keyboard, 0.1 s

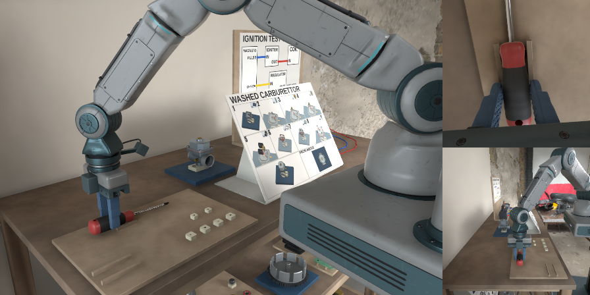R -244 375 686, 0 100 1, 70 1 -71, 32. Base. Camera 407, 0 30 96, 100 0 0

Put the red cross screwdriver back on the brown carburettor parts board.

> x3
